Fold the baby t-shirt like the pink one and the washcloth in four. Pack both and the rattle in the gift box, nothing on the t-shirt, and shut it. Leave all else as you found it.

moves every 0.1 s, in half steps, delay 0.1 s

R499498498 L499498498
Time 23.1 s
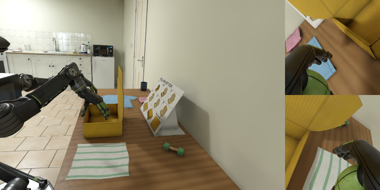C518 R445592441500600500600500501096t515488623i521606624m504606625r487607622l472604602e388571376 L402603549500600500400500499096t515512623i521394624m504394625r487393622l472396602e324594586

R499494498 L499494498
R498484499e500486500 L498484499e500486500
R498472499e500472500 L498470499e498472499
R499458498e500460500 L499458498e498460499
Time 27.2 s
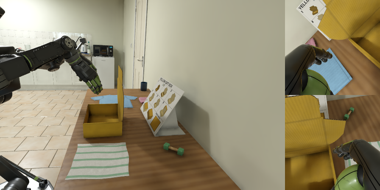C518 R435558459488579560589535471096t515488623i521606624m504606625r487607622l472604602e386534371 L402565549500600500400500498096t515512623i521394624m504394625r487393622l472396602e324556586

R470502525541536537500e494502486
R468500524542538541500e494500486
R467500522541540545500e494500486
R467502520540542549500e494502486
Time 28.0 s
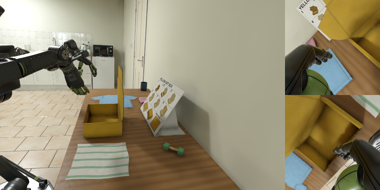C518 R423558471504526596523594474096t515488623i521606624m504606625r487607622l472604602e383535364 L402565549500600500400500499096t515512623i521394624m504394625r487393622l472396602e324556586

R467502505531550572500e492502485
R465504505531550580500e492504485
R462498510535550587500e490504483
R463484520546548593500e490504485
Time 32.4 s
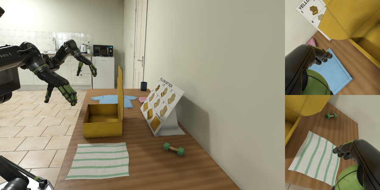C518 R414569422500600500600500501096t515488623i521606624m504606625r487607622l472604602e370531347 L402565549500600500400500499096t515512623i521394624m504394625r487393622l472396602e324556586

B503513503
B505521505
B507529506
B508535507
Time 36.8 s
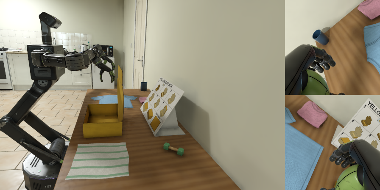C518 R434579569500600499599500515055t515512624i521581626m504582625r488582622l472584609e406536488 L421575664499600500402499480055t515488624i521419626m504418625r488418622l473416609e349568701

R502530507t500509500i500495500m500495500r500495500l500496500 L568526422501498498500t500491500i500505500m500510500r500510500l500509500
R510532507500504500500t500502500i500495500m500495500r500495500l500495500 L574530426t500492500i500506500m500505500r500505500l500505500
R523534507502504501500t500503500m500497500 L578534431t500497500m500503500r500503500l500504500
R537536509500506500500m500499500e507514512 L581538444i500501500l500501500
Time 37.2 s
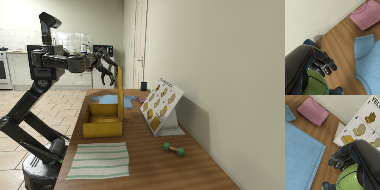C518 R436586571500600499599501513034t515522624i521571626m504572625r488572622l472574609e407540490 L436581648499600500402499479032t515477624i521429626m504431625r488431622l473429609e365572688

R549538512501506498500t501510498i500494499m500498499e510514524 L583544458t500496499i500504499m500503499
R564542516501506498500t500503499i500498499e511520526 L587550473t500500499i500501500m500501500
R577548514500506500500t500508498i500496499m500496499e512524531 L589556486t500495499i500504499
R586546512500506500500t499497501i500503501m500500501e513522535 L586556498t501492498i500504499m500502499
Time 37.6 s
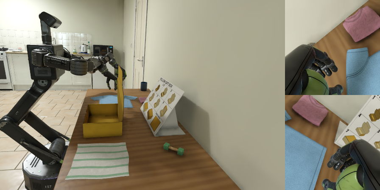C518 R447595573499600500600501509024t516528623i521565625m504569625r488569622l472571609e409544495 L454591638499600500402499479025t515473624i521433625m504433625r488432622l473430609e375573676

R589544509501506498500i500503501e514522539 L580558503t501490498i500505499
R589542509501506498500e512522543 L576556503t500503501i500498501m500499500
R586540511501508498500e513522550 L574552505t499506502i500496501m500498501
R576532510e511518549 L563544506
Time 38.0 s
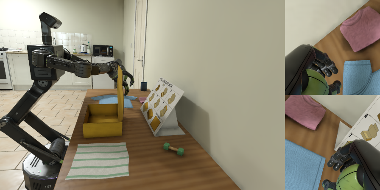C518 R466605576499600499600501504027t515526624i521568626m504568626r488569622l472571609e412548503 L473603637499600500402499479016t516467622i521437625m504435624r488432622l473430609e382572665

R558528507501504498500e507516542 L546536505
R532510503 L524516505
R508500502
R498496501
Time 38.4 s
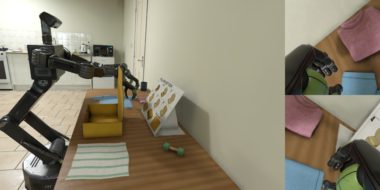C518 R479611577499600499600501501028t515525624i521568626m504568626r488569622l472571609e414551511 L484611638499600500402499479026t515473624i521433625m504433625r488432622l473430609e387568656

hold
L499498502
hold
hold
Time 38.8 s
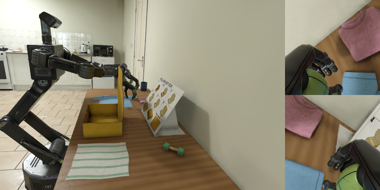C518 R479611577500600500600500501028t515525624i521568626m504568626r488569622l472571609e414551511 L483611638500600500402500479026t515473624i521433625m504433625r488432622l473430609e386568657

R498498501
hold
hold
hold
R497524497500502500500 L496526499
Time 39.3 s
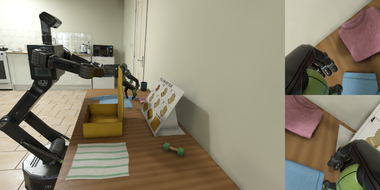C518 R479611577500600500600500501028t515525624i521568626m504568626r488569622l472571609e414551511 L484611638500600500402500479026t515473624i521433625m504433625r488432622l473430609e386568657

R495552496500504500500 L497556497500502500500
R497570495 L497574495500504500500
R499566496501502498500 L498570493
R499552498501502498500 L497554495
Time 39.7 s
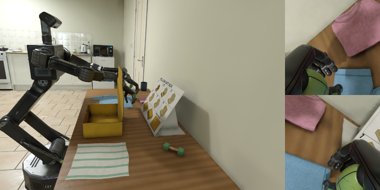C518 R479623577499600500600501499028t515525624i521568626m504568626r488569622l472571609e413556513 L484623637500600500402500481026t515473624i521433625m504433625r488432622l473430609e386571654

R500534500 L498534501
R500516500 L498514501
hold
Rm500501500
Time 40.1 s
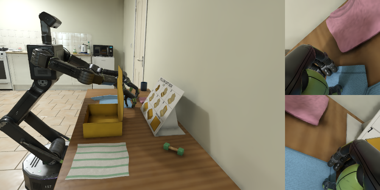C518 R479628576500600500600500498028t515525624i521568626m504568625r488569622l472571609e412560514 L484629637501600500402501481025t515473624i521433625m504433625r488432622l473430609e385573651

Rt501500500 Lt500501500
hold
Rt501505500i500494500m500496501r500495500l500495500 Lt500495500i500504500m500504500r500505500l500505500
hold
R498504499i500494499m500496500r500495500l500495500 L496506501i500504500m500505500r500505500l500505500
Rt500505500i500494500m500495500r500495500l500495500 Lt500495500i500504500m500505500r500505500l500506500
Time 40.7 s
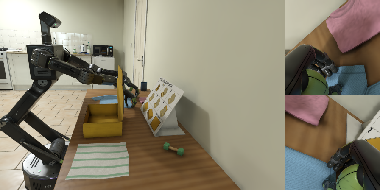C518 R479628576500600500600500498023t515527624i521564626m504565625r488566622l472567609e412561515 L484629637501600500402501481021t515471624i521436625m504436625r488435622l473433609e386573651

Rt500504500i500494500m500495500r500495500l500495500 Lt500495500i500504500r500505500l500506500
Rt500504500r500495500l500495500 Li500504500m500505500r500505500l500506500
Rt500505500i500494500m500495500r500494500l500494500 Lt500495500i500504500m500505500r500505500l500506500
Rt500505500i500494500m500495500r500495500l500495500 Lt500495500i500504500m500505500r500505500l500506500
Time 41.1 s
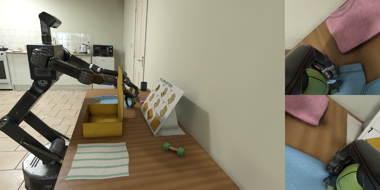C518 R479628577500600500600500498013t515531625i521558626m504560625r488560622l472562609e412561515 L484629637501600500402501481012t515467625i521440625m504441625r488441622l472440609e386573651

Rt500506500i500494500r500494500l500494500 Lt500494500i500504500m500505500r500505500l500506500
Rt500506500i500493499m500495500r500494500l500494500 Lt500494499i500505500m500505500r500505500l500506500
Rt500507499i500493498m500496500r500494500l500494500 Lt501493499i500505500m500505500r500505500l500506500
Rt500507499m500495500r500494500l501494500 Lt501493500i500505500m500505500r500506500
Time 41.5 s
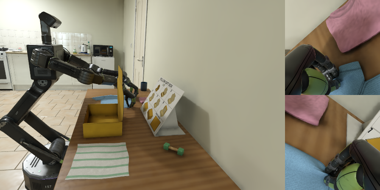C518 R479628577500600500600500498003t515535625i521552626m504554625r488553622l472555609e412560515 L484629637501600500402501481002t514462625i521445625m504447625r487447622l472447610e386573651

Rt500503499m500495500 Li500505500m500505500
Rm500495500 Lt500498499i500506499m500505499
R497488497t501507498i499497499m500500499e505488497 L485476500499500502500t501495498i500503499m500502499
R495464496t501512497i499495498m500500499 L469434499t501489497i500506498m500503498
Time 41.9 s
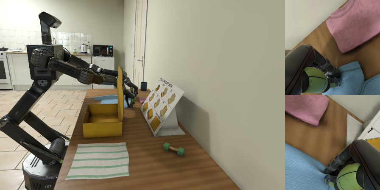C518 R479628577500600500600500498000t515535625i521550625m504549626r488548622l473549610e412560515 L484628637501600500402501481000t515461626i521447626m504450626r487453622l472452610e386573651

R494458498t501516495i499493497m500499498 L471428500t501483495i499506497m500504498
R494472500i499492497 L482460499t502481494i499507497
hold
R500498500 Lm501505498
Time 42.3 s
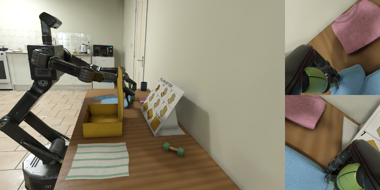C518 R479623576500600500600500498000t515538625i521551626m504550625r488547622l473549609e413557512 L480618637500600500402500481000t515459625i521453625m503450626r487453622l472452610e383575658

L499496502
hold
hold
R496496501 L496492501
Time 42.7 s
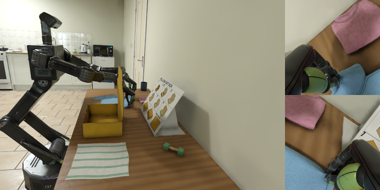C518 R479623576500600500600500498000t515538625i521551626m504550625r488547622l473549609e413557513 L480618637500600500402500481000t515459625i521453624m503450626r487453622l472452610e383575658

hold
L498496501
hold
hold
hold
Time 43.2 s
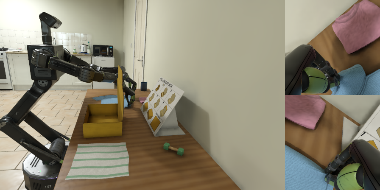C518 R479623576500600500600500498000t515538625i521551626m504550625r488547622l473549609e413557512 L480618637500600500402500481000t515459625i521453624m503450626r487453622l472452610e383574658

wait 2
R490488497502500486500 L474484495504500487500
R482480497504500472500 L450470487506500473500
R476480495506500466500 L425470485506500464500e431552565
R478486496508500465500 L415478486506500464500
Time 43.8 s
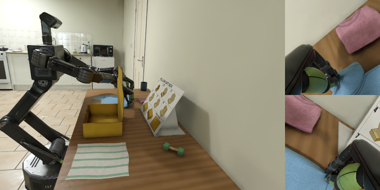C518 R477620576513599502599487498000t515538625i521551626m504550625r488547622l473549609e412557509 L474614635513599503403513481000t515459625i521453624m503450626r487453622l472452610e378579664

R482496497509500463500 L411494484506502464500
R483502495507500462500e486528483 L412508481506502464500
R483508495506502464500e487530488 L416520480507500462500
R484510497506500464500e485536494 L426526483507500462500
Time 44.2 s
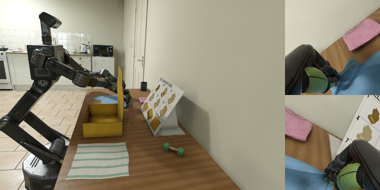C518 R474619575539592507592461497000t514538625i521551626m504550625r488547622l473549609e409562503 L456613632539592508410540483000t515459625i521453625m503450626r487453622l472452610e360591675

R486516498507500462500e482542499 L437538486507500462500
R488520497509500463500 L449544489506500464500
R492518498505500474500 L465536490505500476500
hold
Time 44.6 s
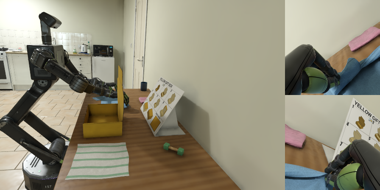C518 R472622575561578512579439494000t514538625i521551626m504550625r488547622l473549609e405570502 L445621630561578512423562485000t515458625i521453625m503450626r487453622l472452610e343601676

hold
hold
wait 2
L496500499
hold
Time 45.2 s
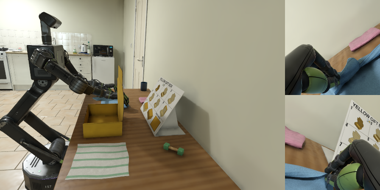C518 R472623575563577512578437494000t514538625i521551626m504550625r488547622l473549609e404572502 L444622629563577512424564485000t515458625i521453625m503450626r487453622l472452610e341602675

L499500498
hold
L498498499
L498498501501500498500
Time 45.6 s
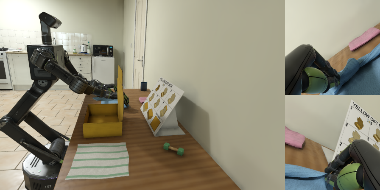C518 R472623575563577512578437494000t514538625i521551626m504550625r488547622l473549609e404572502 L444622629563577512424564485000t515458625i521453625m503450626r487453622l472452610e341602675

hold
R498498501499500510500t502511496i499493497m500499499r500502500l499502500 L499498502497500510500t501487496i500501499m501503498r500498500l500498500
R496500501494500527500t501501499i500505501m500507501r499510501l497510501 L501498502494500529500t501498499i500493501m500495499r499490501l499491501e530480511
R492500500492500543500t501491499i500513500m500514500r500515500l498517501 L499498502492500543500t500511500i500486502m501489500r500486500l498483501e547472511
